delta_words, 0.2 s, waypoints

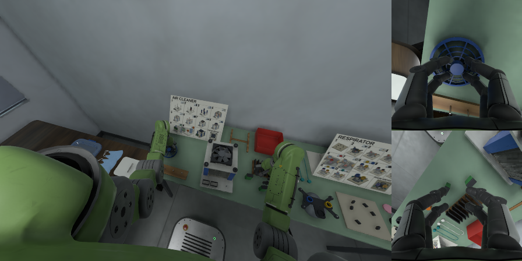R 357 714 254, 0 100 0, -48 0 88, 35, tips 18 -26 147, 18 25 146, -18 25 146, -18 -25 146. L -196 861 506, 0 100 0, 100 0 4, 26, tips 18 22 146, 18 -21 146, -18 -21 147, -18 21 147. Base. Head 17 52. Camera 883, 0 79 62, 100 0 0

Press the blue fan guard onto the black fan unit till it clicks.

R right 1 open 1i500500500m500500500r500500500 L down 2 near 2 tipaway 0 close 9t500496501i500505500m500505500r500495500 B500500500
